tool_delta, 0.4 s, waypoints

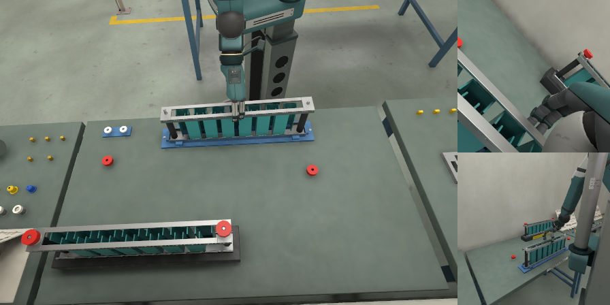R -2 627 518, -5 100 1, 4 1 -100, 46, tips 15 15 124, 24 77 125, 6 77 125. Base. Camera 773, -4 86 50, 100 4 0

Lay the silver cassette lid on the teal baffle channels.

R503500502500500500485t501521496i499490499m500488497 B500500500
